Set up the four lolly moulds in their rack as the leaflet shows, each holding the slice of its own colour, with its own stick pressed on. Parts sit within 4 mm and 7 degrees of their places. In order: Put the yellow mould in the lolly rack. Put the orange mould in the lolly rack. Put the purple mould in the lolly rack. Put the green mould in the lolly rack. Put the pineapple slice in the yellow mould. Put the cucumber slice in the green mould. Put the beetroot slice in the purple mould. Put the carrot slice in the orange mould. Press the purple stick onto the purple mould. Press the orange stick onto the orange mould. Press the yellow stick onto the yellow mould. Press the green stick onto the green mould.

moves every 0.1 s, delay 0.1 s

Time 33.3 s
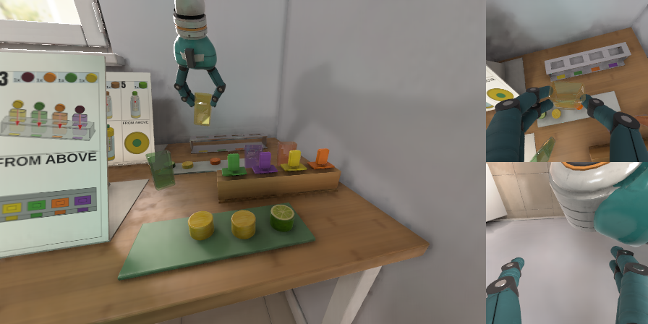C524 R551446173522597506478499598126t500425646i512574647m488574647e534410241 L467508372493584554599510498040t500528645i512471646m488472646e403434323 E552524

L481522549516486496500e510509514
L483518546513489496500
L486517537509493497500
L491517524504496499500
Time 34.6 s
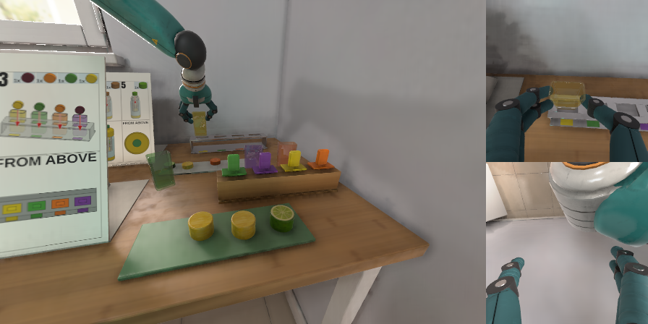C524 R552446173522597506478499598126t500425646i512574647m488574647e534410241 L457522397484571569598502521040t500528645i512471646m488472646e410440332 E552524

L501501499501501499500
L503503499
L502508500
L501511500
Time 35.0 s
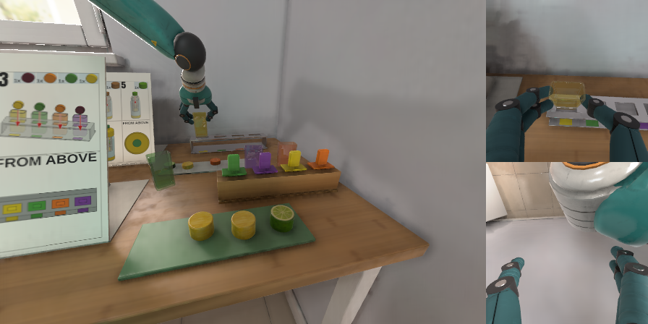C524 R552446173522597506478499598126t500425646i512574647m488574647e534410241 L458523397485570570598501520040t500528645i512471646m488472646e410440332 E552524

L500508500
hold
hold
hold
L500510500
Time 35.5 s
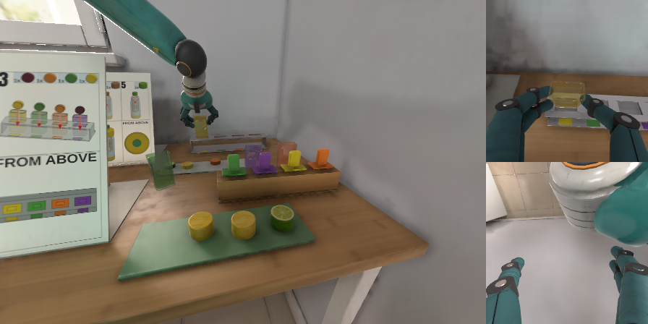C524 R552446173522597506478499598126t500425646i512574647m488574647e534410241 L458526397485570570598501520040t500528645i512471646m488472646e411441333 E552524

L500520501
L500522501
L501517500
L500510500
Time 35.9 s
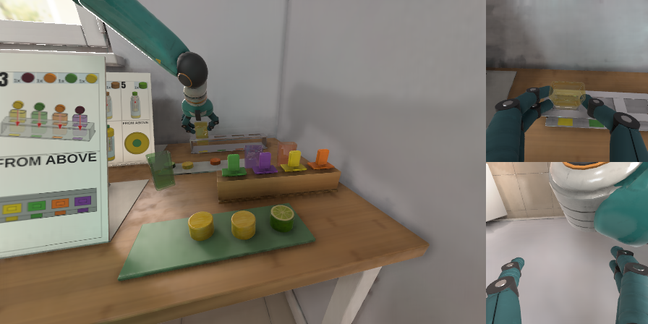C524 R552446173522597506478499598126t500425646i512574647m488574647e534410241 L458533397485570569598501520040t500528645i512471646m488472646e413444336 E552524

L500505500
hold
hold
L500500501
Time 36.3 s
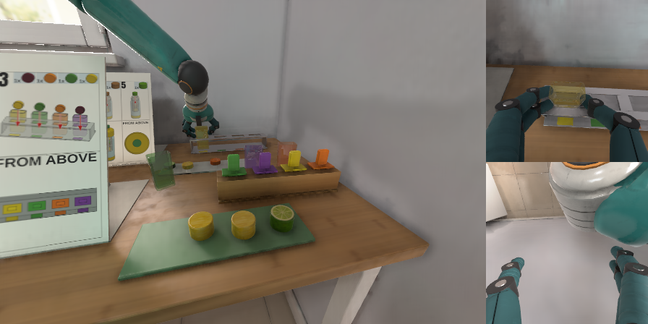C524 R552446173522597506478499598126t500425646i512574647m488574647e534410241 L458535397485570570598501520040t500528645i512471646m488472646e414446337 E552524

hold
Lt500482495i500515497m500515496
L500501500t500494499i500505499m500505499
Lt500501500i500499500m500499500
Lt500502500i500498500m500498500
Lt500503500i500497500m500497500
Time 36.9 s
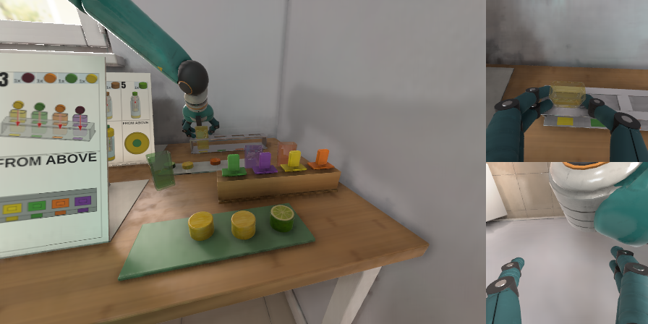C524 R552446173522597506478499598126t500425646i512574647m488574647e534410241 L458535397485570570598501520043t500530646i512470647m488470646e414446337 E552524

Lt500504500i500496500m500496500
Lt500506500i500495500m500495500
L500501500t500504500m500494500
Li500498500m500495500
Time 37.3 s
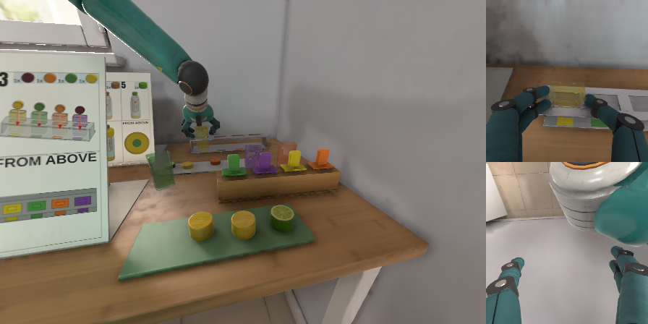C524 R552446173522597506478499598126t500425646i512574647m488574647e534410241 L458536397485570570598501520052t500535646i512466646m488467646e414446337 E552524

Lm500496500
hold
L500500500m500497501
L500498500
L500491500
L500482499m500501500
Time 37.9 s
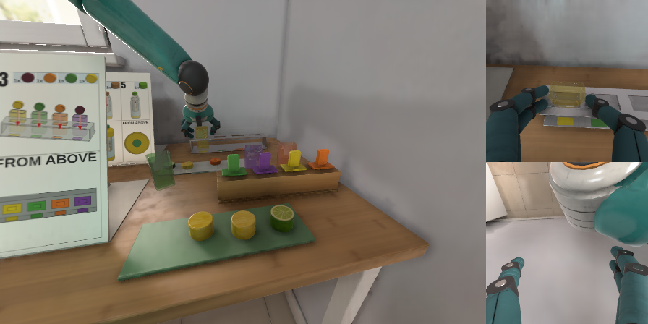C524 R552446173522597506478499598126t500425646i512574647m488574647e534410241 L458535397485570569598501520056t500536646i512465646m488462647e414446337 E552524

L497471498m500502500
L496462497500499500500
L501455493498494497500m500502500
L511454488496489494500
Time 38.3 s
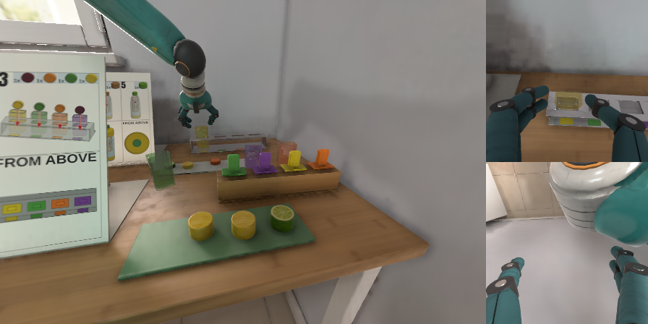C524 R552446173522597506478499598126t500425646i512574647m488574647e534410241 L457524396484570570598501521056t500536646i512465646m488463647e410440332 E552524

L526464483494483491500
L539476478492478488500
L545489477491475487500
L544498479491475487500
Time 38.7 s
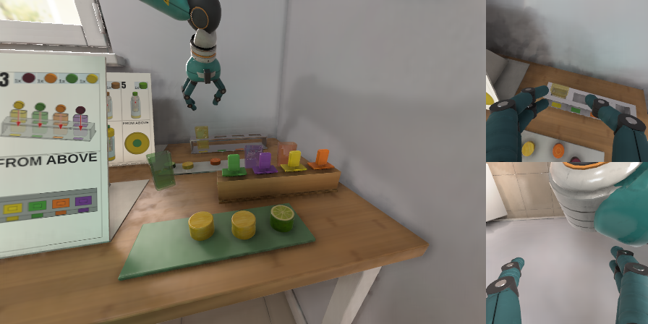C524 R552446173522597506478499598126t500425646i512574647m488574647e534410241 L467508389479578559590491543055t500536646i512465646m488464647e411440333 E552524

L542504481491475487500
L540507482491475488500e534517520
L540509481491475488500
L538509481491476488500
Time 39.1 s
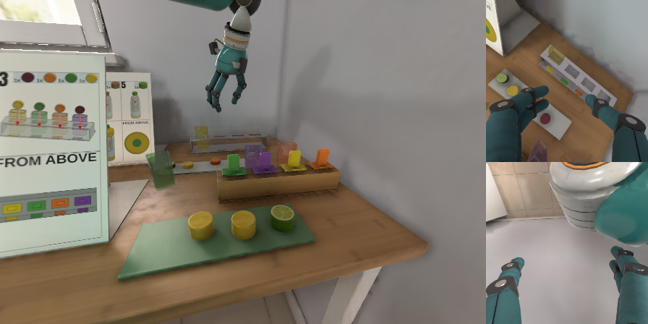C524 R552446173522597506478499598126t500425646i512574647m488574647e534410241 L483509381477588542569484571055t500536646i512465646m488464647e426448344 E552524

L537510480491476487500
L538511479491476487500
L539511477491475487500
L540511474490476488500
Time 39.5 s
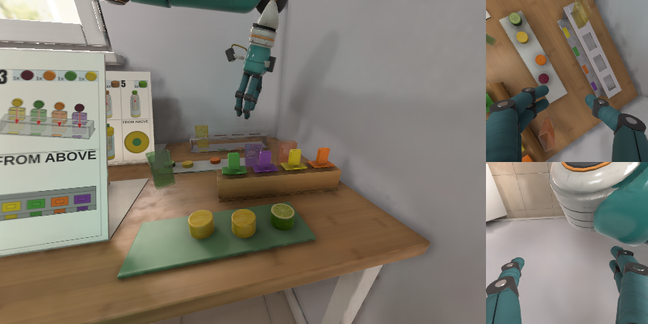C524 R552445173522597506478499598126t500425646i512574647m488574647e534410241 L500512372482596522536485592055t500536646i512465646m488464647e438453349 E552524

L541512472491478489500
L540513471493480490500
L530514477495486492500
L519514486497492495500
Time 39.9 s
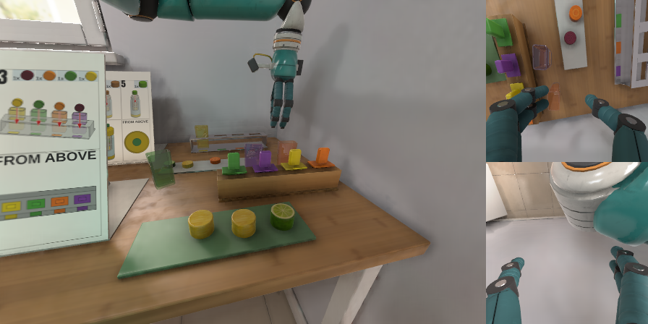C524 R552445173522597506478499598126t500425646i512574647m488574647e534410241 L518517360494600505500495600055t500536646i512465646m488464647e448458351 E552524

L509513493498496498500
L502511497
L500506500
hold
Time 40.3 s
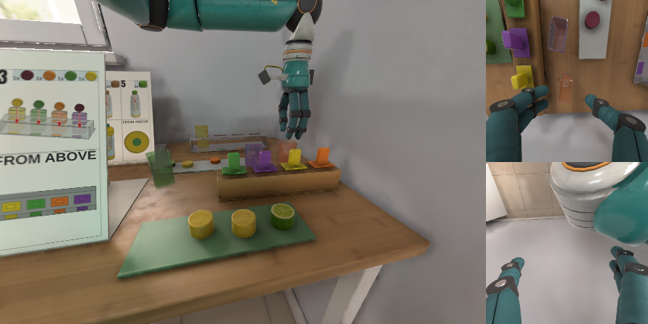C524 R552445173522597506478499598126t500425646i512574647m488574647e534410241 L525524354500600500489500599055t500536646i512465646m488464647e451462351 E552524

hold
hold
L500511499500503500500t500497500i500502500m500502500
L500520499500506499500t500492499i500506500m500507499
L500523499500505500500t500497500i500503500m500503500
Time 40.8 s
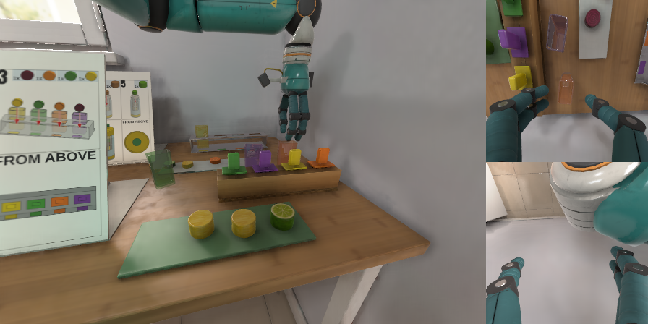C524 R552445173522597506478499598126t500425646i512574647m488574647e534410241 L525526354500600500490500600054t500536646i512465646m488465647e451462351 E552524

L500519500500502500500t500501500i500501500
L500512500i500499500
Lm500499500
hold
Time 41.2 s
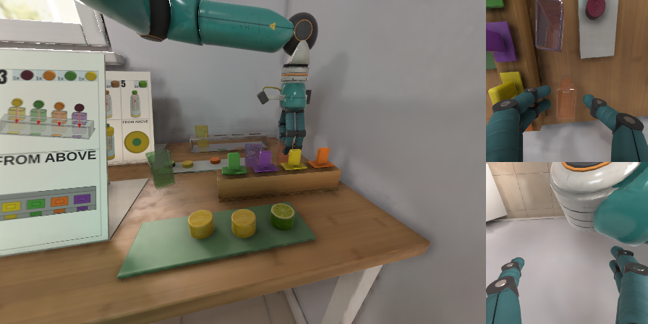C524 R552445173522597506478499598126t500425646i512574647m488574647e534410241 L525534354500600500495500600049t500533645i512468647m488468647e451466352 E552524

hold
L500501500t500492500i500508500m500509500
Lt500488500i500512500m500512500
L500501501t500488500i500512500m500513500
L500500501t500488500i500512500m500513500
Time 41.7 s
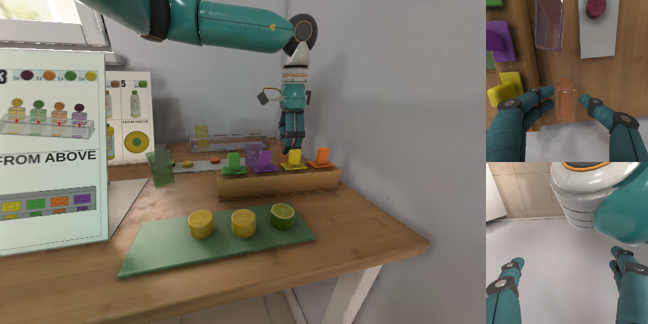C524 R552445173522597506478499598126t500425646i512574647m488574647e534410241 L525534354500600500495500600033t500526645i512476647m488476647e451466352 E552524

L500499500t500498499i500502499m500503499
L500497500t500491497i500507498m500507497
L497491503t500482492i500513495m500513494
L493484509t500477490i500517494m500517493
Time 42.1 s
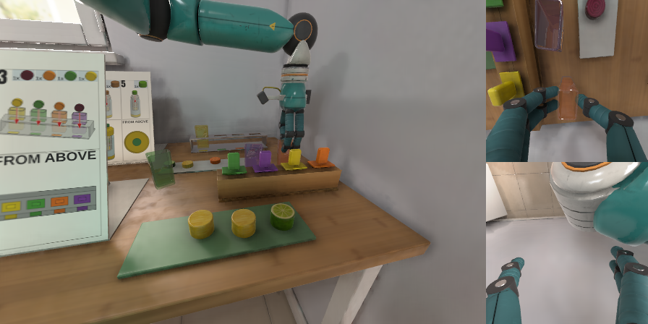C524 R552445173522597506478499598126t500425646i512574647m488574647e534410241 L525533354500600500495500600022t500520645i512481646m488481646e451466352 E552524

L484477525500498500500
L475474540500497500500i500517494m500518494e481481497
L469476548500497500500
L466478551500496500500
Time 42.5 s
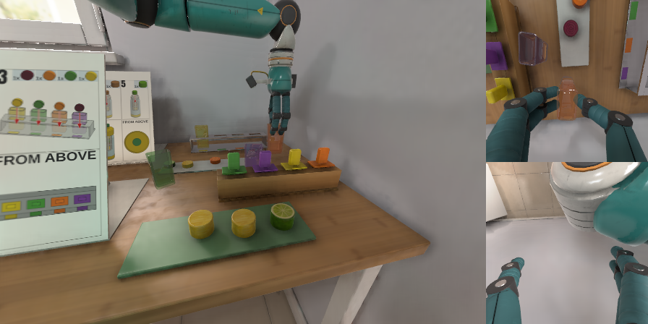C524 R552445173522597506478499598126t500425646i512574647m488574647e534410241 L517523367500600500492500600021t500519645i512481646m488482646e445460351 E552524

L466482553500495500500
L465484555500495500500
L466489553500495500500
L468493549501496500500
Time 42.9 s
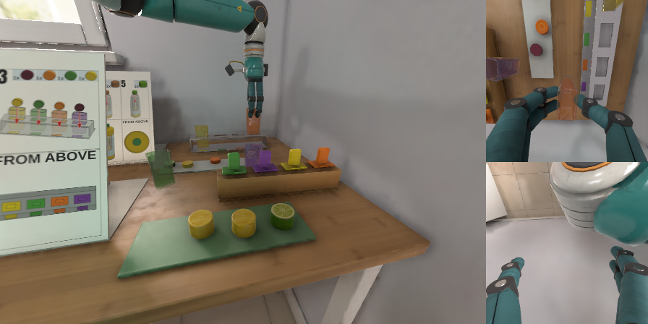C524 R552445173522597506478499598126t500425646i512574647m488574647e534409241 L502515390501600499485501599021t500519645i512481646m488482646e439456349 E552524

L474501540501497501500
L481507531501498501500
L490510518
L497510506
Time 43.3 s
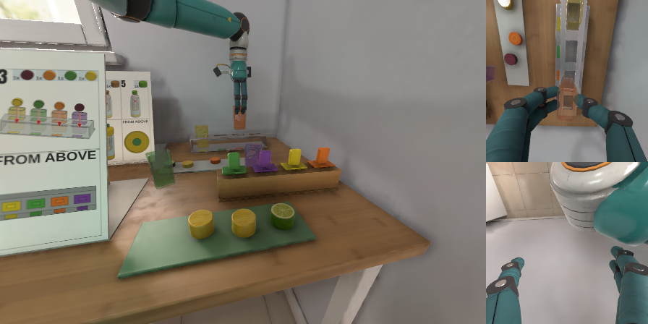C524 R552445173522597506478499598126t500425646i512574647m488574647e534409241 L492516406500600500481501598021t500519645i512482646m488482646e441458350 E552524

L500509500
L500507499
hold
hold
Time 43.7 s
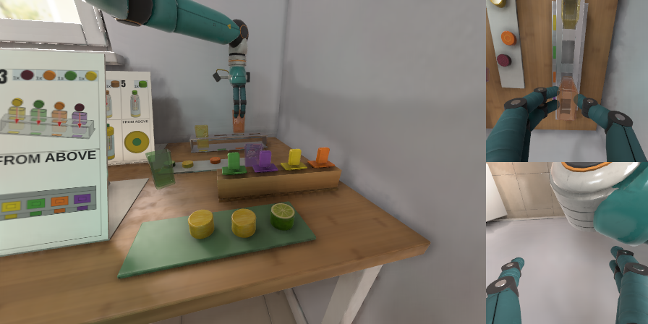C524 R552445173522597506478499598126t500425646i512574647m488574647e534410241 L491520406500600500481500598021t500519645i512482646m488482646e441460350 E552524

L500500500
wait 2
L499501499
L499503499499501500500
L499507499
L499511499
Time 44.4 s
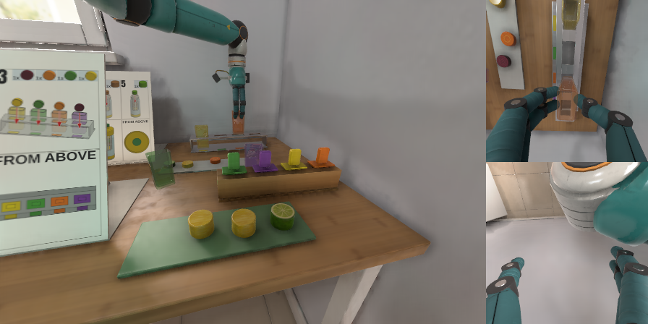C524 R552445173522597506478499598126t500425646i512574647m488574647e534410241 L491520406500600500481500598021t500519645i512482646m488482646e441460350 E552524

L499508499
hold
L500500500
hold
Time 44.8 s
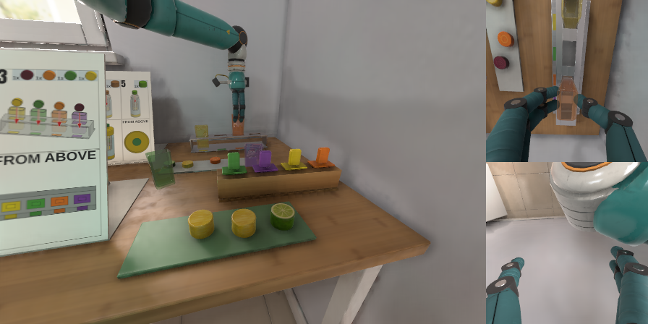C524 R552445173522597506478499598126t500425646i512574647m488574647e534410241 L491523405500600499482501598021t500519645i512482646m488482646e441461350 E552524

L500502500
L500511500
L500521499
L500522500
L500517500
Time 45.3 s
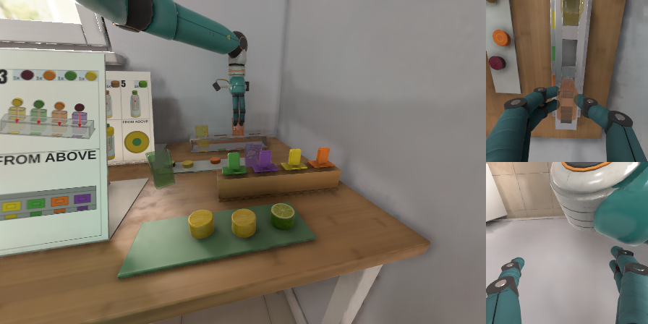C524 R552445173522597506478499598126t500425646i512574647m488574647e534410241 L491528405500600499482501598021t500519645i512482646m488482646e441462350 E552524

L500510500
L500505500
L501502500
hold
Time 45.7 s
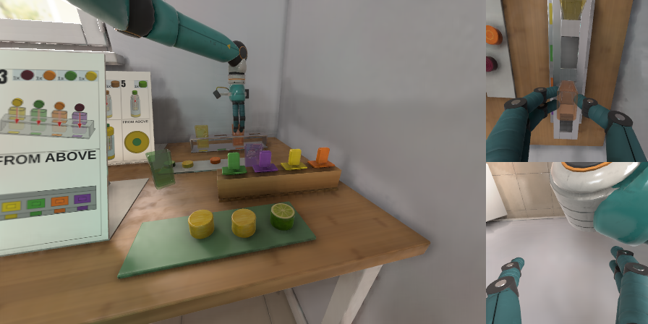C524 R552445173522597506478499598126t500425646i512574647m488574647e534410241 L491533405500600499482501598021t500519645i512482646m488482646e441464351 E552524

hold
Lt500489496i500509497m500509497
L501503500t500501500i500501500m500501500
Lt500502500i500499500m500499500
L501501500t500502500i500497500m500497500
L501493500t500503500i500496500m500496500
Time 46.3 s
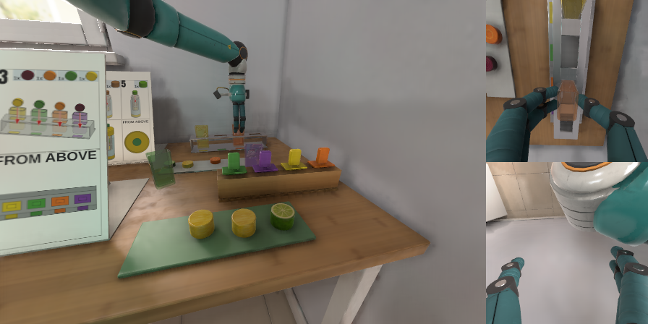C524 R552445173522597506478499598126t500425646i512574647m488574647e534410241 L491533405500600499482501598024t500522645i512480646m488481647e441464351 E552524

L501482499t500508500i500492500m500491500
L501473491500501500500t500511500i500489500m500488500
L503470480500502500500
L507472465500504499500t500505501i500494500e480477494
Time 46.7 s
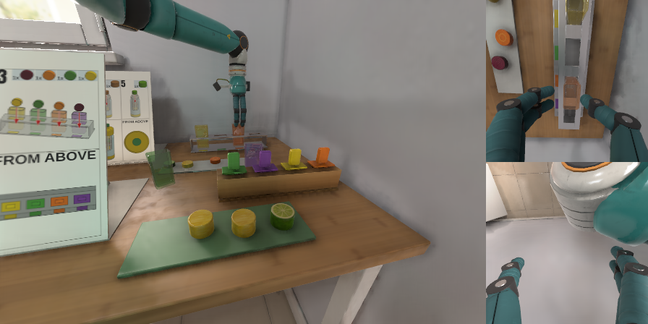C524 R552445173522597506478499598126t500425646i512574647m488574647e534410241 L492525403500600499483501599043t500531645i512471646m488471647e440462350 E552524

L510478453499505499500
L511484445499506500500
L511493443499507500500
L512499442500507500500
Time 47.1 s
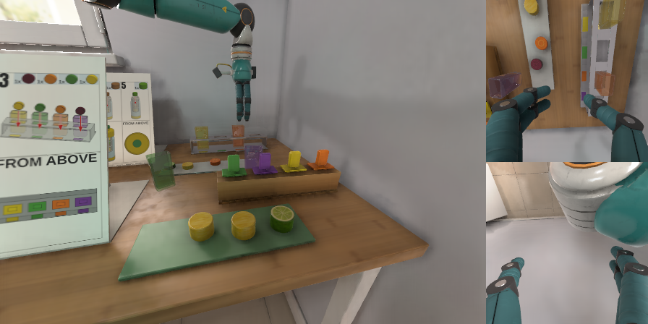C524 R552446173522597505478499598126t500425646i512574647m488574647e534410241 L496517382501600500491500600050t500534646i512467646m488467647e431454347 E552524

L511505442499507500500
L511507443499506500500
L510507448500505500500
L508509460
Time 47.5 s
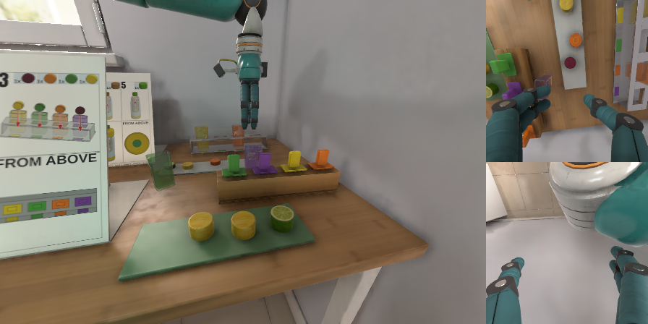C524 R552446173522597506478499598126t500425646i512574647m488574647e534410241 L501519358501600500500500600050t500534646i512467646m488467647e427451345 E552524

L505511474499502500500
L503512487
L502512494
L501508498
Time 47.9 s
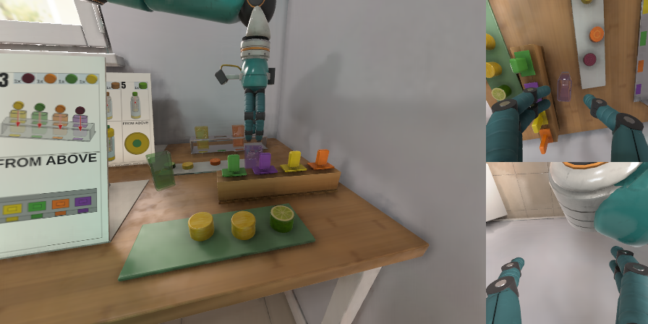C524 R552446173522597506478499598126t500425646i512574647m488574647e534410241 L503524348501600500503500600050t500534646i512467646m488467647e428453346 E552524

hold
hold
hold
L500511498500499501500
L500521496
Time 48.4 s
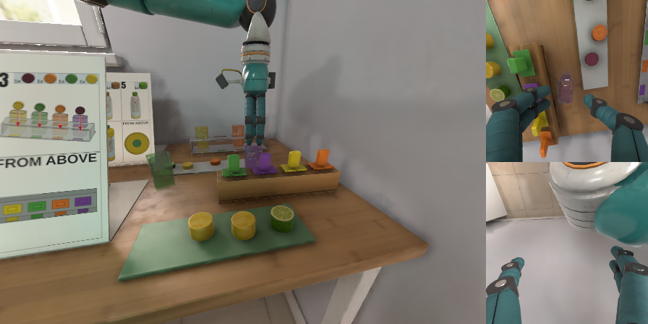C524 R552446173522597506478499598126t500425646i512574647m488574647e534410241 L503525348501600500503500600050t500534646i512467646m488467647e429454346 E552524

L500525497
L500521499
L500513500
hold
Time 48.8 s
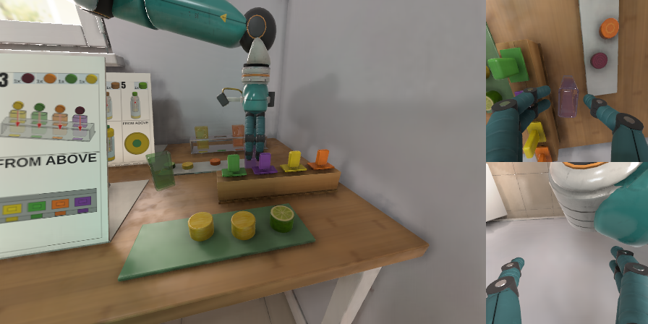C524 R552446173522597506478499598126t500425646i512574647m488574647e534410241 L503535346500600500502500600050t500534646i512467646m488467647e430458347 E552524

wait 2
L500500500t500491500i500508500m500509500
L500501499t500487500i500512500m500512500
L500500499t500487500i500512500m500512500
Lt500487500i500512500m500512500
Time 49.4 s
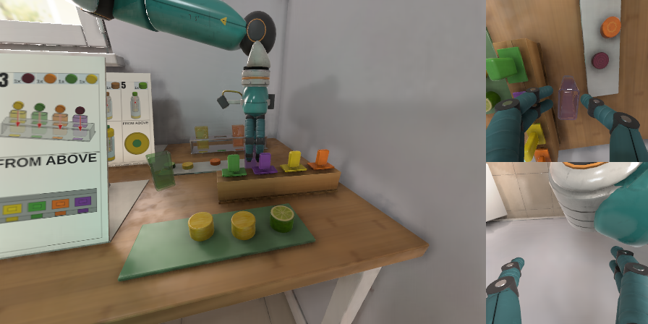C524 R552446173522597506478499598126t500425646i512574647m488574647e534410241 L503535346500600500502500600037t500527646i512473646m488473647e431458347 E552524

L500498500t500494500i500510500m500506500
L501497501t500498499i500501500m500501499
L501492502t500489495i500506497m500507497
L502485507499499500500t500480491i500512495m500514495
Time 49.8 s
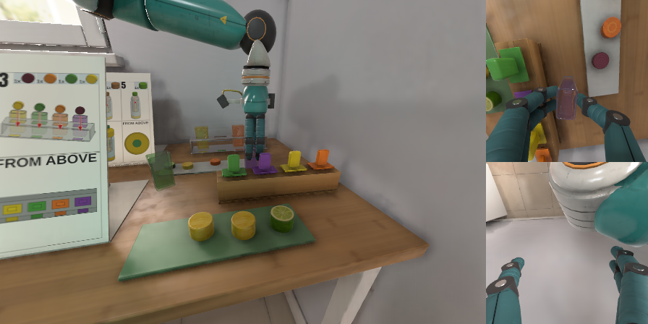C524 R552446173522597506478499598126t500425646i512574647m488574647e534410241 L503535346500600500502500600023t500520647i512481648m488480648e431458347 E552524

L504481525499497500500t500475488i500518493m500518493e503493499
L506480543498496500500t500477489i500518493
L507481553497494500500i500519493m500519493
L507483556497493500500
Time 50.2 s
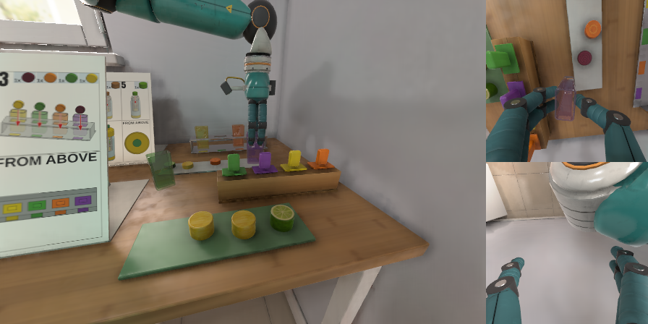C524 R552446173522597506478499598126t500425646i512574647m488574647e534410241 L504528354500600499499501600021t500518645i512480647m488480647e432456347 E552524

L507485557498493500500
L508487558500493501500
L507488559502493501500
L506490558504495501500
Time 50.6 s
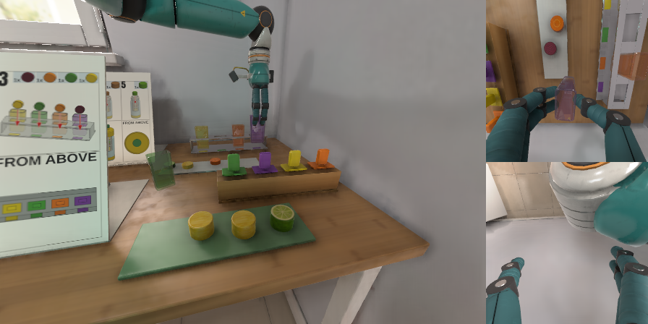C524 R552446173522597506478499598126t500425646i512574647m488574647e534410241 L507521378500600494489506599020t500518645i512481647m488481647e441459350 E552524

L502492554505496500500
L499496546504497500500
L498501534503498500500
L498505520502499501500
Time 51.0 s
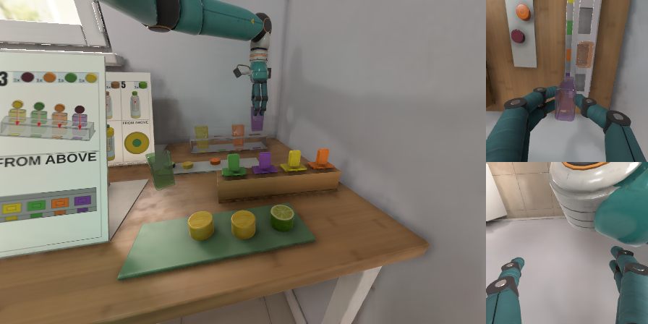C524 R552446173522597506478499598126t500425646i512574647m488574647e534410241 L508517404500600498481502598020t500518645i512481647m488481647e456462351 E552524

L498508510
L499508503
L499508500
L499507500501500500500
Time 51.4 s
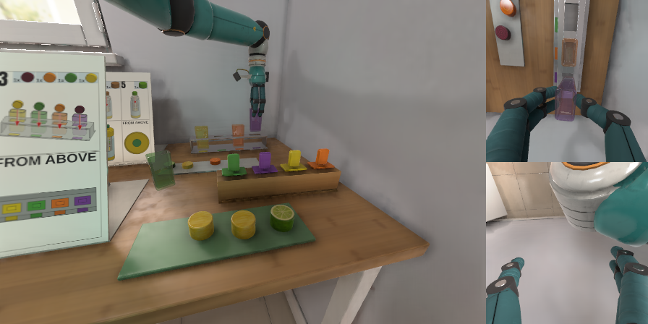C524 R552446173522597506478499598126t500425646i512574647m488574647e534410241 L508519409500600499481501598020t500518645i512481647m488481647e461464351 E552524

hold
hold
hold
L500500501498500500500
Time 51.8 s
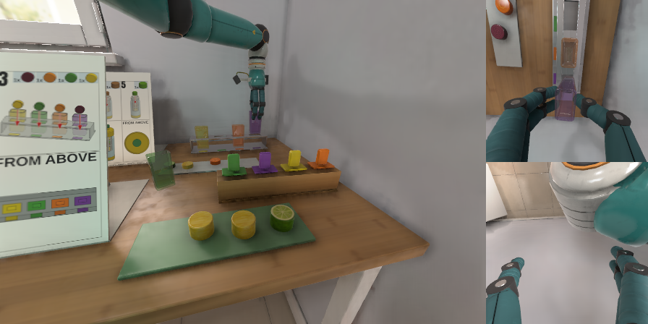C524 R552446173522597506478499598126t500425646i512574647m488574647e534410241 L507521409499600500481500598020t500518645i512481647m488481647e460464351 E552524

L500500501496500500500
L500501501495500500500
L500502501496500500500
L500506500497500500500
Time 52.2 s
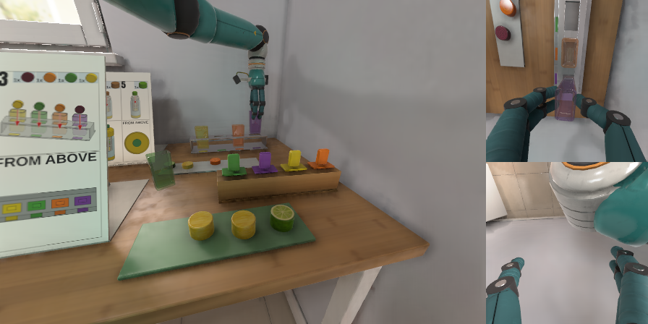C524 R552446173522597506478499598126t500425646i512574647m488574647e534410241 L507522409500600495481505598020t500518645i512481647m488481647e464465351 E552524

L500509499
L500508499
hold
hold
